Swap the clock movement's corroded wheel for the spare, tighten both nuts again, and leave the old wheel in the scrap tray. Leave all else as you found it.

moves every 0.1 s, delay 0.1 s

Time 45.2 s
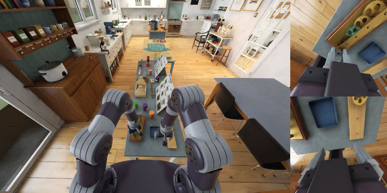C545 R531684325500600500600500500094e534559309 L478692339500600500588500547024e470569316

L500499499500484500500
L500499499500485500500
L500499499500485500500
L500499499500484500500
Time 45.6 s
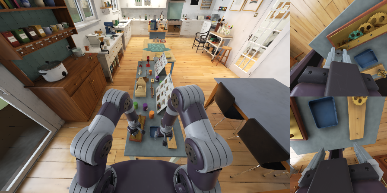C545 R531684325500600500600500500094e534559309 L478692339500600500575500566024e470569316

L500499499500484500500
L500499499500488500500
hold
hold
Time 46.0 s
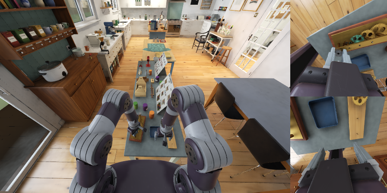C545 R531684325500600500600500500094e534559309 L478692339500600500561500580024e470569316

hold
L500499499500493500500
L500499499500480500500
L500499499500472500500
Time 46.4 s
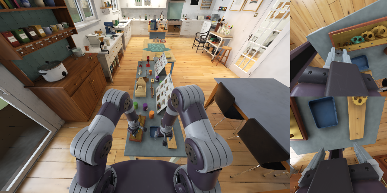C545 R531684325500600500600500500094e534559309 L478692339500600500554500584024e470569316

L500499499500469500500
L500499499500469500500
L500499499500468500500
L500499499500468500500
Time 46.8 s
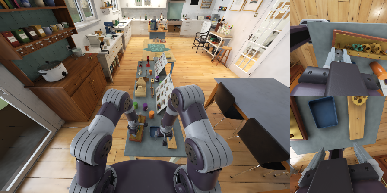C544 R531684325500600500600500500094e534559309 L478692339500600500512500599024e470569316

L500499499500469500500
L500499499500469500500
L500499499500469500500
L500499499500468500500
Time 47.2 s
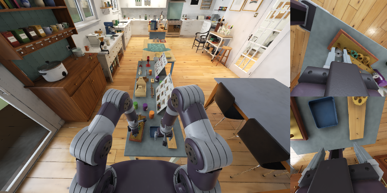C544 R531684325500600500600500500094e534559309 L478692339500600500466500594024e470569316

L500499499500468500500
L500499499500476500500
L500499499500488500500
hold
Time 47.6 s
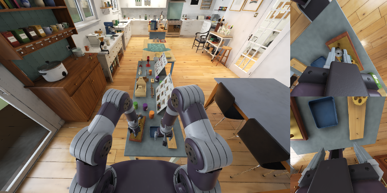C544 R531684325500600500600500500094e534559309 L478692339500600500432500574024e470569316

hold
hold
hold
L500498499
hold
L500499499
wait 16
L500499499500500500514
hold
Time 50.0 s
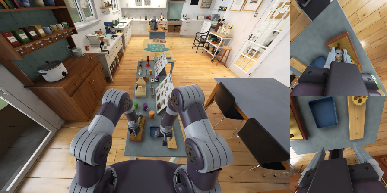C545 R531684325500600500600500500094e534559309 L478692339500600500432500573024e470569316

hold
hold
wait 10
L500499499500507500500
L500499499500519500500
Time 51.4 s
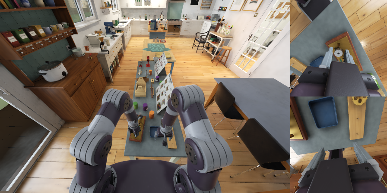C544 R531684325500600500600500500094e534559309 L478692339500600499433500574038e470569316

L500499499500528500500
L500500499500532500500
L500500499500532500500
L500499499500531500500
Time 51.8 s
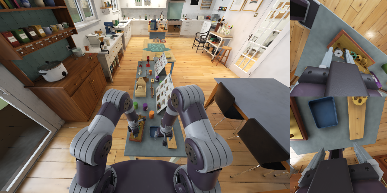C544 R531684325500600500600500500094e534559309 L478692339500600499468501595038e470569316

L500499499500531500500
L499499499500531500500
L499499499500532500500
L500499499500532500500
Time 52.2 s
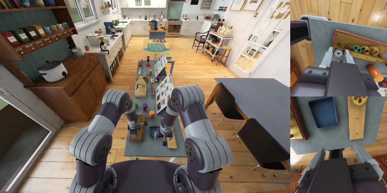C544 R531684325500600500600500500094e534559309 L478692339500600500513501599038e470569316

L500500499500531500500
L500500500500531500500
L500499500500531500500
L500499499500531500500
